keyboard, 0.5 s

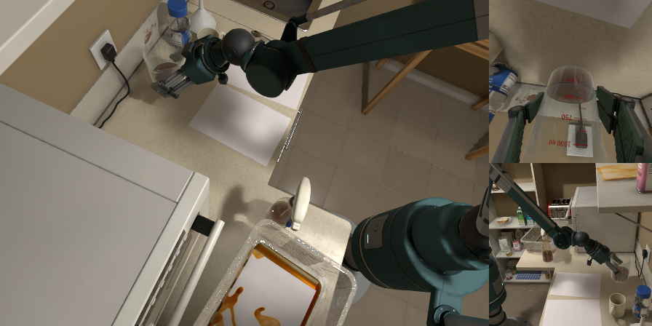R -149 748 581, -66 71 24, -28 7 -96, 115. Camera 858, 11 93 36, 99 -12 0

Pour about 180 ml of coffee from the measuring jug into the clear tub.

> d26 r22 s39 q1 x10
